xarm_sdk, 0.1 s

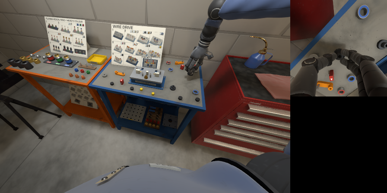R 731 -392 66, -2 5 -100, -40 92 5, 10, tips 0 -17 176, 15 16 178, -15 15 177. Base. Camera 132 -12 535, 63 -4 -77, -7 -100 0
arm.set_servo_cartesian([731.3, -392.4, 66.0, 177.1, 0.1, -156.5])
arm.set_gripper_position(54)
arm.move_thumb(0.0, -16.8, 176.3)
arm.move_index(15.2, 15.8, 177.7)
arm.move_middle(-15.2, 15.0, 177.3)
base.move(0.0, 0.0, 0.0)

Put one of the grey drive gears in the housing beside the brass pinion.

arm.set_servo_cartesian([732.2, -392.4, 79.5, 177.1, -0.1, -156.5])
arm.set_gripper_position(0)
arm.move_thumb(0.0, -7.6, 172.8)
arm.move_index(15.2, 8.8, 175.4)
arm.move_middle(-15.2, 9.4, 175.4)
